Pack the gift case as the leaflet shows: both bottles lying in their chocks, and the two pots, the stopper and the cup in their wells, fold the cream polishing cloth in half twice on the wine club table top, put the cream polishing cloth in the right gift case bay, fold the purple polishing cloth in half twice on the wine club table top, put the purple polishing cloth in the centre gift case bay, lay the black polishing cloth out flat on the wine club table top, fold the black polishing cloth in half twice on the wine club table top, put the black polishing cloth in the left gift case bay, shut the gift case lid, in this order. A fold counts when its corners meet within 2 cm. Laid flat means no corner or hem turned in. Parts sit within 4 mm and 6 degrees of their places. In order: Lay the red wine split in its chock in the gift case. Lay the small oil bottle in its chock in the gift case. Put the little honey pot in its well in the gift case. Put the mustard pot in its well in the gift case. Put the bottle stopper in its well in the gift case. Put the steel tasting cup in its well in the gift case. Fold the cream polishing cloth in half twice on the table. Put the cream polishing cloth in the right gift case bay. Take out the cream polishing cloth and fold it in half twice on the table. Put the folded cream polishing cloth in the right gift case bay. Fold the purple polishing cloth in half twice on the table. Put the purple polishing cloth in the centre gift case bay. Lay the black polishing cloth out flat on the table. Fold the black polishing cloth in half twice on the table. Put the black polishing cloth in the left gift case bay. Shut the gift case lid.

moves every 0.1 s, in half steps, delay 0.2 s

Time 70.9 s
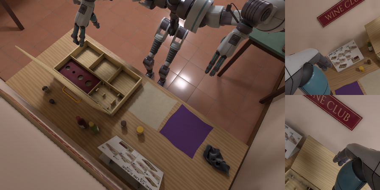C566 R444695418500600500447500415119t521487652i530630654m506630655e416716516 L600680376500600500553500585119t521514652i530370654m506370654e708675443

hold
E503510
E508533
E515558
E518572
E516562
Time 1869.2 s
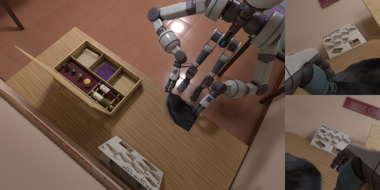C566 R580823406492586450447454429070t521513653i530603654m506603655e549791558 L626831365460586467546549574000t522449652i530431654m506429653e769831421

Re544554513
Re547554511
Re550554511
Re553556509
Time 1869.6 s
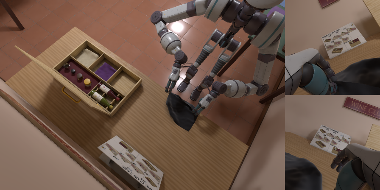C566 R580823406492586450447454429070t521513653i530603654m506603655e557801561 L626831365461586467546549574000t522449652i530431654m506429653e769831421

Re556556507
Re560556504
Re563556502
Re559550500
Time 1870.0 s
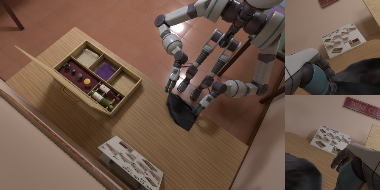C566 R580823406492586450447454429070t521513653i530603654m506603655e568812562 L626831365461586467546549574000t522449652i530431654m506429653e769831421

R500500500
hold
hold
hold
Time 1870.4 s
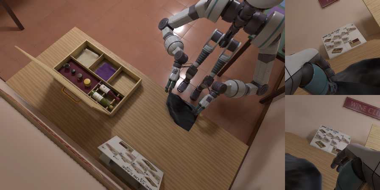C566 R580823406492586449447453429070t521513653i530603654m506603655e578821562 L626831365461586467546549574000t522449652i530431654m506429653e769831421

hold
R505502507494498502500
R510506515488498504500t500499500i500501500m500501500
R516510526482496506500
R519508531479494508500i500502500m500502500
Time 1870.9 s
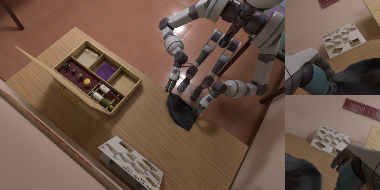C566 R581823407492585447448451430070t521513653i530603654m506603655e578821563 L626831364461586467546549574000t522449652i530431654m506429653e769831421

R522510531477494509500m500501500
R521510529474494509500t500499500m500501500
R522512528474494509500m500501500
R521512529476494507500t500498500i500501500
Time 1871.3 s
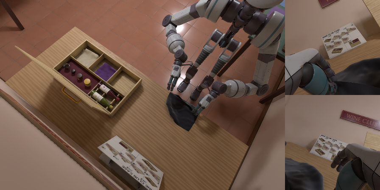C566 R585825412490576435454439436072t521512653i530605654m506605655e588823575 L626831365460586467546549574000t522449652i530431654m506429653e769831421

R521514529476494507500m500501500
R521518529477494509500m500501500
R521530529477496509500t501497500i500503500m500503500
R520540528478496511500t501499500i500501500m500502500
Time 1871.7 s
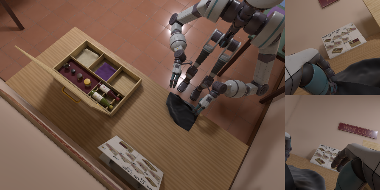C566 R589827418489563423460426446075t521510653i530605654m506605655e606827586 L626831365460586467546549574000t522449652i530431654m506429653e769831421

R520548528478496511500t500496500i500504500m500504500
R516548526480496509500t500499500i500501500m500501500
R506550513485496506500t500497500i500503500m500503500
R495548493491498504500i500501500m500501500
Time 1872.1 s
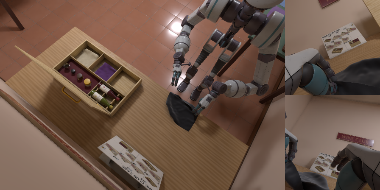C566 R593834423487549414468416456080t521508653i530608654m506609654e636834590 L626831365460586467546549574000t522449652i530431654m506429653e769831421

R485546479495500503500t500497500i500502500m500502500
R481542474497500502500t500498500
R484534477e513516459
R490522485498500501500e509512471
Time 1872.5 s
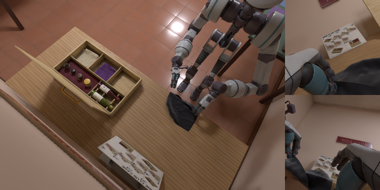C566 R592843422487543411471412462084t521506653i530610654m506610654e654838582 L626831365461586467546549574000t522449652i530431654m506429653e769831421

R495512493e504506488
Re499502498
hold
hold
